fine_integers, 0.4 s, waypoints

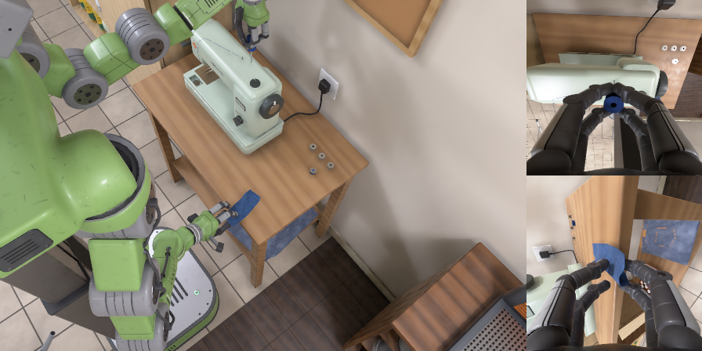R 344 -107 555, 84 10 -53, -53 -7 -85, 11, tips 18 -14 147, 18 14 146, -18 14 146, -18 -14 147. L 631 160 904, 0 0 -100, 1 -100 0, 0, tips 19 5 147, 18 -8 147, -18 -7 147, -18 6 146. Camera 84 -542 1831, 30 33 -89, 79 -62 3
34351,-10664,55460,-16880,14911,-8313,1124,1836,-1358,14673,1842,1366,14611,-1842,1387,14645,-1842,-1405,14652,63124,15970,90445,31414,114,-18,0,1886,478,14680,1842,-762,14718,-1842,-678,14656,-1842,584,14636

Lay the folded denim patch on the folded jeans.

34422,-10641,55452,-16877,14917,-8315,14,1836,-515,14612,1842,686,14617,-1842,576,14646,-1842,-539,14649,63069,15975,90483,31419,-12,-14,0,1864,10,14524,1842,-17,14434,-1842,-49,14397,-1842,9,14421
